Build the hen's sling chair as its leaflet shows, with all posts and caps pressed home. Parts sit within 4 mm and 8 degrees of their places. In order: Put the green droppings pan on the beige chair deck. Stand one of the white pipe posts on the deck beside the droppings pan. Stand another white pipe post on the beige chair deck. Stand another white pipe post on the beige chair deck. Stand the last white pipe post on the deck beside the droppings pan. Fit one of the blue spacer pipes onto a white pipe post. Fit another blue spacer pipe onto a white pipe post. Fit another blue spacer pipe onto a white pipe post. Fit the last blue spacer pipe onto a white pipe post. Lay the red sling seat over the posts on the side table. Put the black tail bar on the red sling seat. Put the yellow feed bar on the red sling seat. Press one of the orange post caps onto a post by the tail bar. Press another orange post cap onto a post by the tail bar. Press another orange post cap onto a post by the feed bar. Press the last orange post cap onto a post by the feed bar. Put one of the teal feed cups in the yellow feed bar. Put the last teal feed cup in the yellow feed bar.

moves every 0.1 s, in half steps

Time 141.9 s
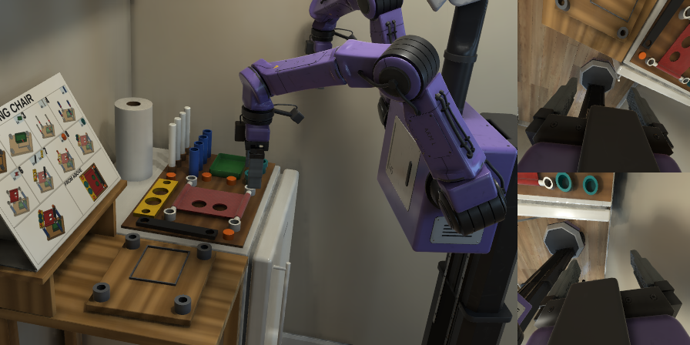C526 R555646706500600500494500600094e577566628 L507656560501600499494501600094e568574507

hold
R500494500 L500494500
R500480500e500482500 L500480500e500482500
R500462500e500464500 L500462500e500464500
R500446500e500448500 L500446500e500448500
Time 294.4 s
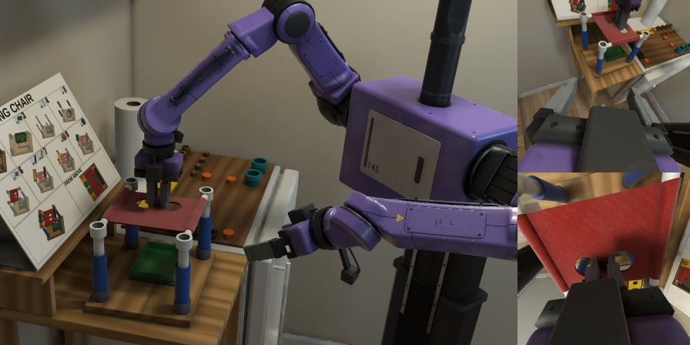C526 R457677553501600500401501514017e520570572 L515651487439558554567500574094e626605429

R500506500
R500504500
hold
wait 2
R500502500
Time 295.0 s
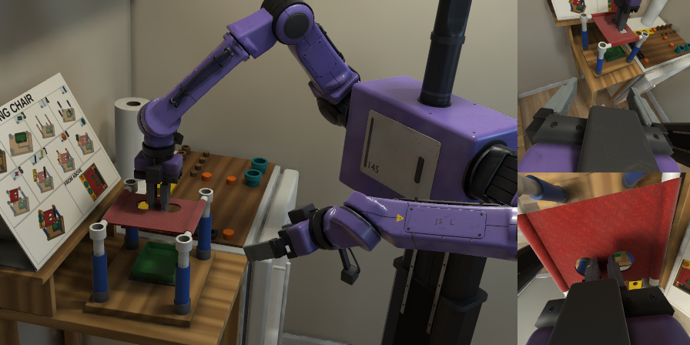C526 R457678553501600500401501514017e520570572 L515651487439558554567500574094e626605429

R502506500
R502512502
R502518502
R500522502
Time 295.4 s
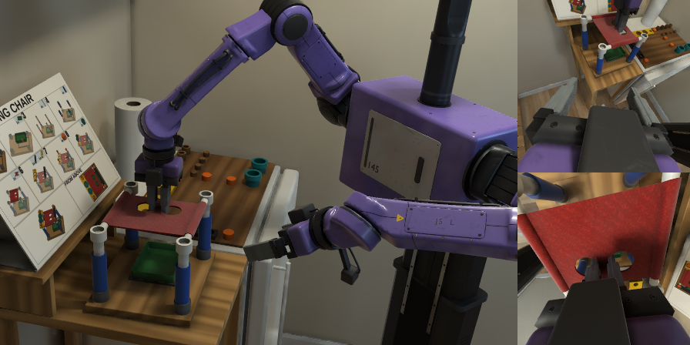C526 R457680553501600500401501514017e519571572 L515651487439558554567500574094e626605429

R498526500
R498528500
R500530500
R502530500
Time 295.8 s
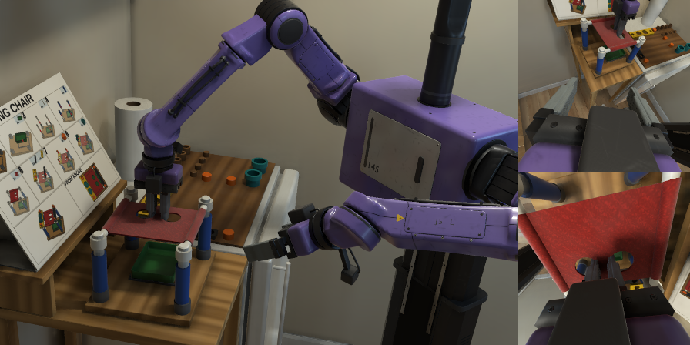C526 R457684553501600500401501514017e517573571 L515651487439558554567500574094e626605429

R502526500
R502522500
R500514500
hold
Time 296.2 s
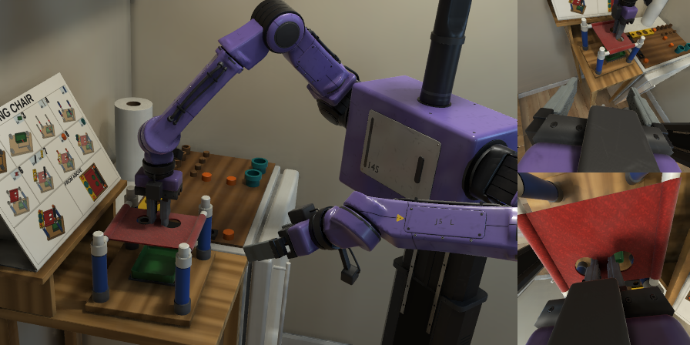C526 R457688553501600500401501515017e515575571 L515651487439558554567500574094e626605429

R500502500
hold
hold
R500500500500500500533
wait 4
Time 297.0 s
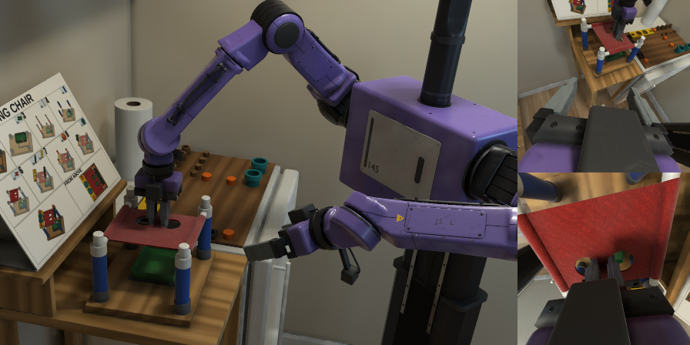C526 R457688553501600500401501515017e515575571 L515651487439558554567500574094e626605429

hold
hold
hold
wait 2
R502492500
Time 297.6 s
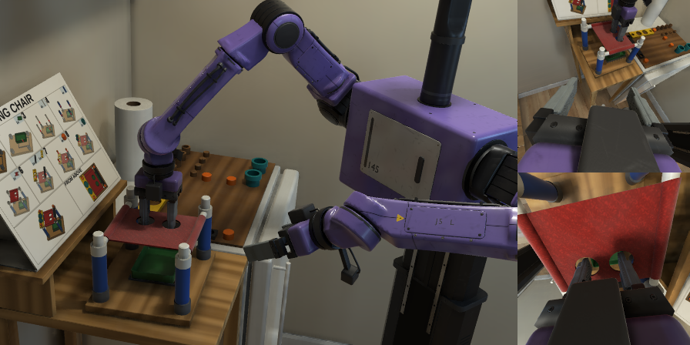C526 R457688553501600500401501514050e515575571 L515651487439558554567500574094e626605429

R502482500
R502464500
R502446502500502500506
R501428512500508500500e535466509
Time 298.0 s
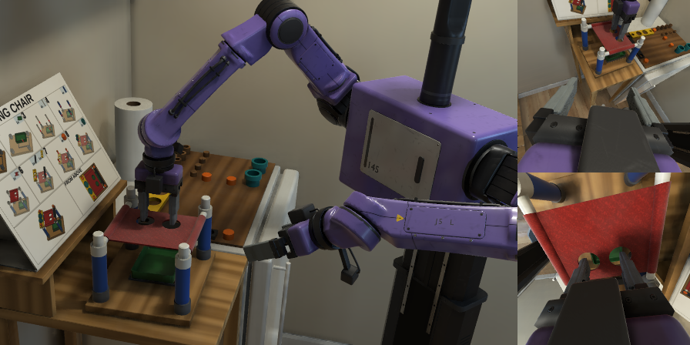C526 R457683553501600500401501515056e517573572 L515651487439558554567500574094e626605429

R502420526500516500500
R504438545500528500500
R506464561500538500500
R509488573500546500500
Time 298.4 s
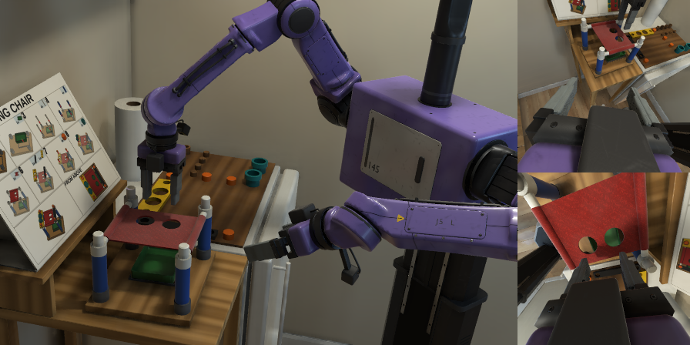C526 R458673560500600500404500529056e522567574 L515651487439558554567500574094e626605429

R511498577500550500500
R510500579502550500500
R509500577502550498500
R507502577502550498500
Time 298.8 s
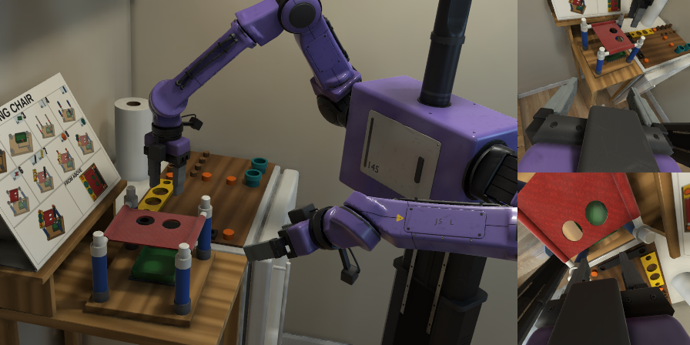C526 R459673572500600500415500553056e524565577 L515651487439558554567500574094e626605429

R507502577500550500500
R505504579500552500500
R504506583500552500500
R506504581500552500500e495500510
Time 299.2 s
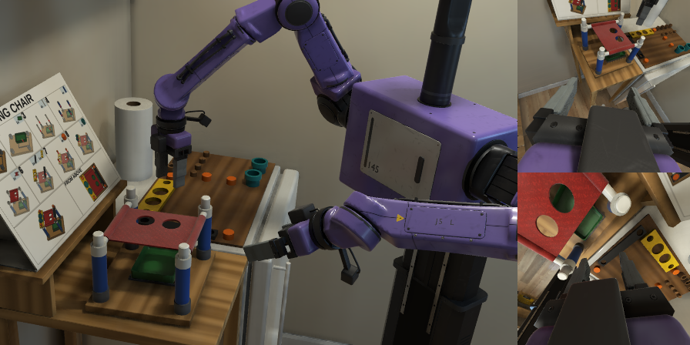C526 R460674584500600500433501575056e524564580 L515651487439558554567500574094e626605429

R508504579500550500500
R509506575502550500500
R509514573502550500500
R508526567502552500500
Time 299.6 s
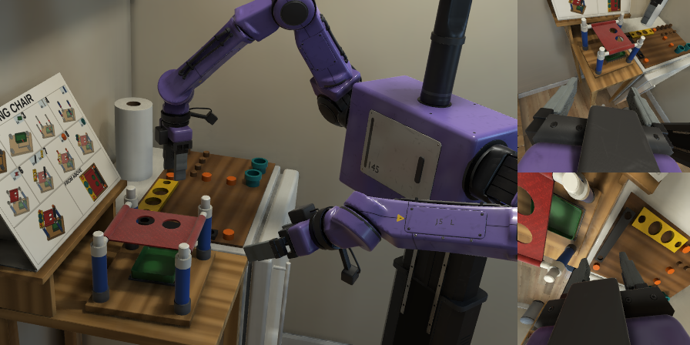C526 R461675596500600500456500590056e523564581 L515651487439558554567500574094e626605429

R506540559500552500500
R504558543500552500500
R501574530500550500500
R500588516500550500500
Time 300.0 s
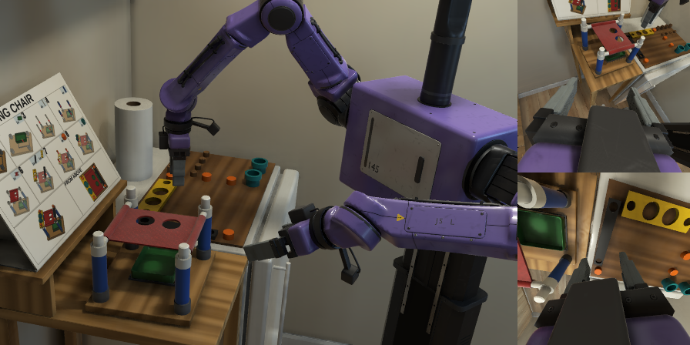C526 R462684603500600500482501598056e517568583 L515651487439558554567500574094e626605429

R499598506500550500500
R500598502500548500500e443558490
R500594500500546500500
R502586502500540500500
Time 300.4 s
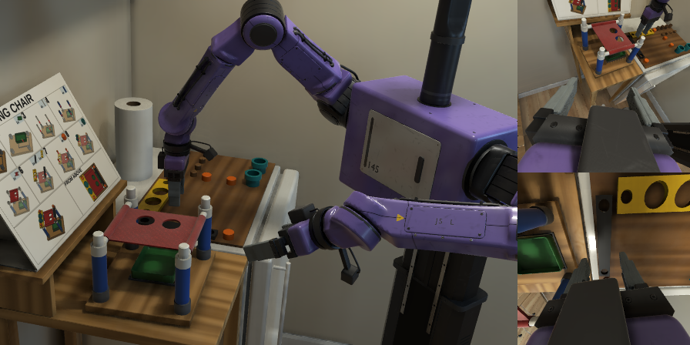C526 R461699604501600500508500600056e508576582 L515651487439558554567500575094e626605429

R504578500500534500500
R504568500500524500500
R502556500500516502500
R502550500
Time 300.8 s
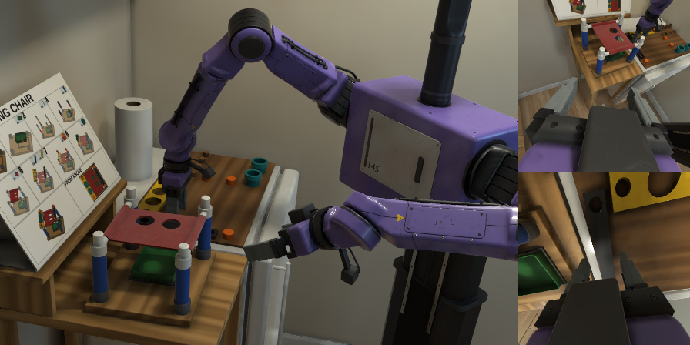C526 R462710604501600499521500598056e502584582 L515651487439558554567500574094e626605429

R502546502
R502546502500502500500
R500546502
R498540502
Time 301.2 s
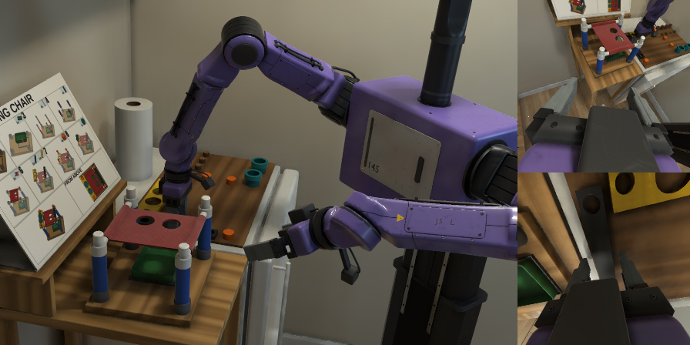C526 R462717604501600499522500597056e498588584 L515651487439558554567500574094e626605429

R498532500
R498520500
hold
hold
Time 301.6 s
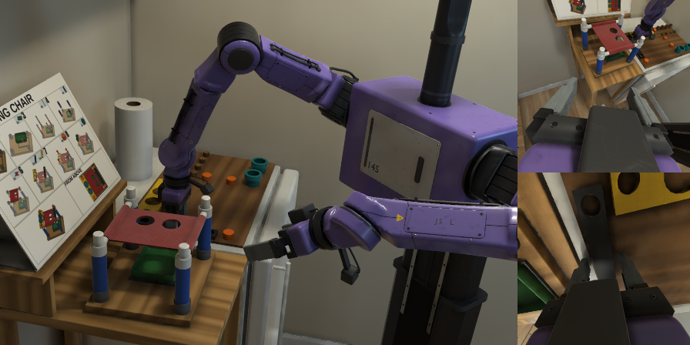C526 R462720604501600499522500597056e496592585 L515651487439558554567500574094e626605429

hold
hold
R500500500500500500460
R500500500500500500460
R500500500500500500460
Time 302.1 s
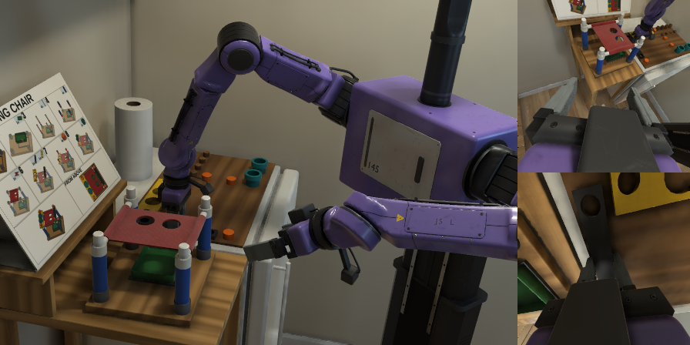C526 R462720604501600499522500597033e496592585 L515651487439558554567500574094e626605429

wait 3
R502492500
R502484498
R502464498
R502444496
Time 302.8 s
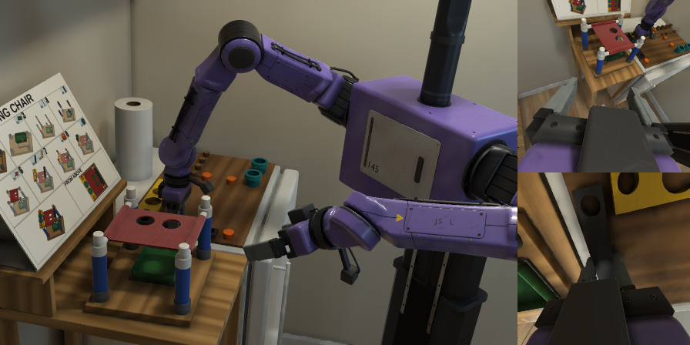C526 R462719604501600499522500597033e497590585 L515651487439558554567500574094e626605429

R503418494
R503398492e555434469
R505378492e570426464
R505362494e580422465
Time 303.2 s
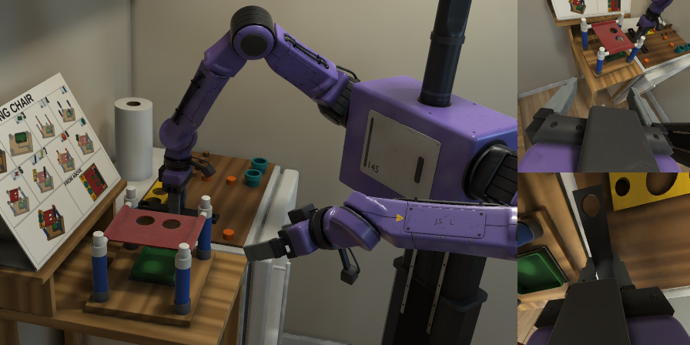C526 R462705603500600499522501598033e505581581 L515651487439558554567500574094e626605429

R505354492e587424468
R505354488
R504360476
R500370458500498500500
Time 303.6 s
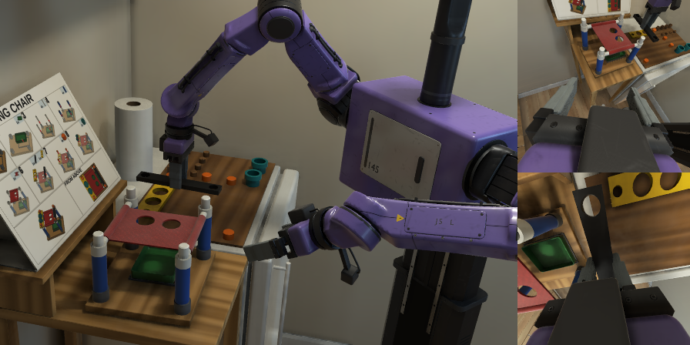C526 R463683601500600499522501597033e518569577 L515651487439558554567500574094e626605429

R493402427500494500500
R483436402500492500500
R479468387500490498500
R476484389500490498500
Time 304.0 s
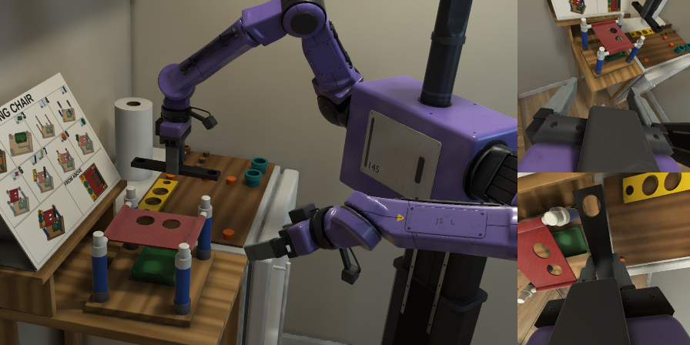C526 R461670589500600500519500598033e527566571 L515651487439558554567500574094e626605429

R481498404
R487508422500494500500e499508486
R495518447
R499524468
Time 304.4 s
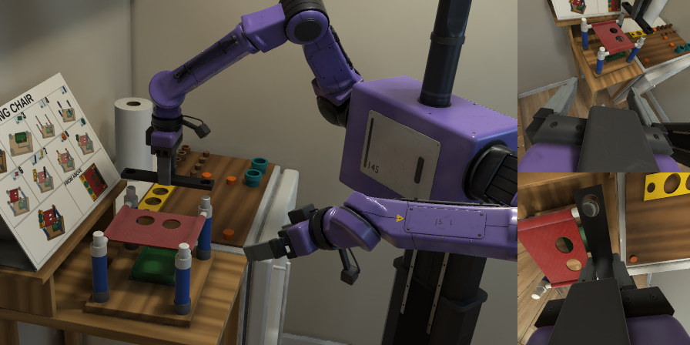C526 R459670575501600500515500599033e528568567 L515651486439558554567500574094e626605429

R499526486
R501524494
hold
R500508500
